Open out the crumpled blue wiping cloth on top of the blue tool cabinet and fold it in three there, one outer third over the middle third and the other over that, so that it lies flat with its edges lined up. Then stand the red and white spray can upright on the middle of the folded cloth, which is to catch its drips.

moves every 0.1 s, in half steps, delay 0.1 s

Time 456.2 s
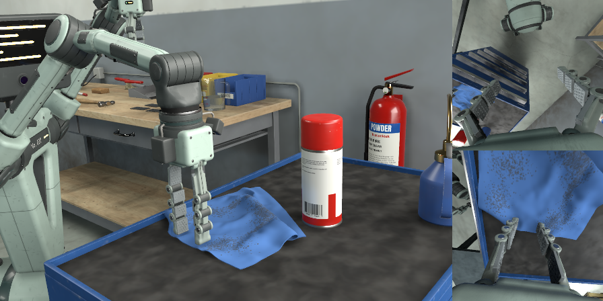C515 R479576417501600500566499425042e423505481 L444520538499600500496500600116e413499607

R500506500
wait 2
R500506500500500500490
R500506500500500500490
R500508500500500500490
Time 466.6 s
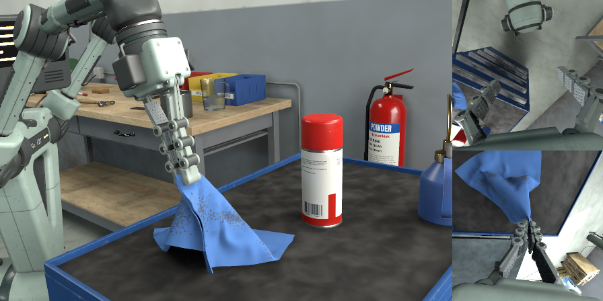C515 R482544389526594477572466439003e414500469 L444520538499600500497500600116e413499607

R500498500
hold
hold
hold
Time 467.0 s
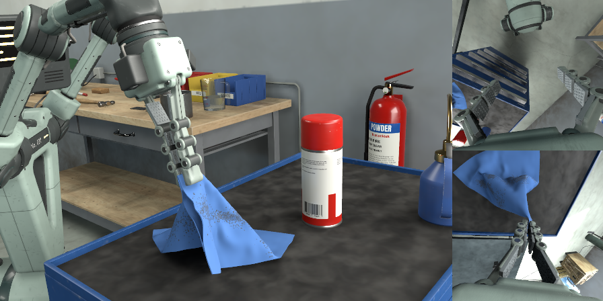C515 R482544389526594477572465439003e414500469 L444520538499600500496500600116e413499607

hold
hold
hold
hold
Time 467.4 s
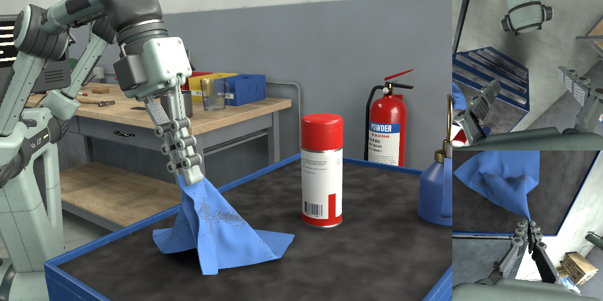C515 R482544389526594477572465439003e414500469 L444520538499600500496500600116e413499607

hold
hold
hold
hold
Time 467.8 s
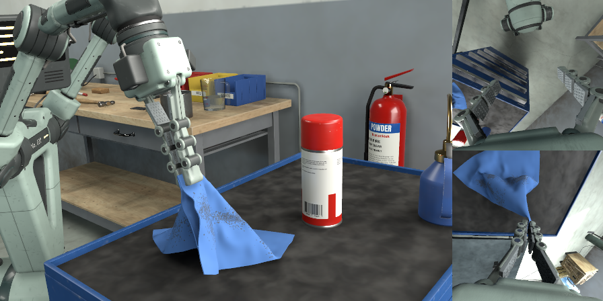C515 R482544389526594477572465439003e414500469 L444520538499600500496500600116e413499607

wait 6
R502516490501498502500
R504530480501496504500
R504536478501494504500
R501534480501492504500
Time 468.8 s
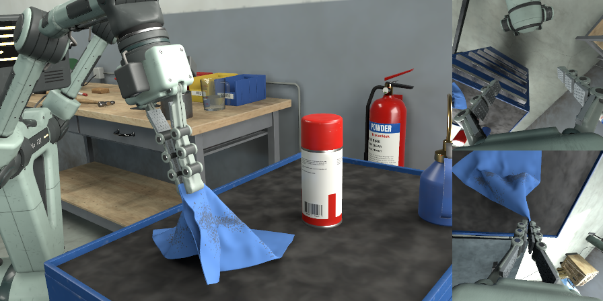C515 R483548386524595478574467441003e416503465 L444520538499600500496500600116e413499607

R488532486502494506500
R476532494507496508500
R472532498508496509500e492500485
R470534499506496510500
